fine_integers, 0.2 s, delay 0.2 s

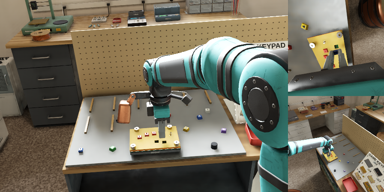R 705 -76 812, 0 0 -100, -92 38 0, 14. Base. Camera -30 287 1412, 81 -34 -49, -42 -91 -6
70513,-7649,81201,-17408,26120,0,1449,0,0,0

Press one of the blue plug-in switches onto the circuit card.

71381,-5976,79687,-17391,26097,32,886,14,-1,1
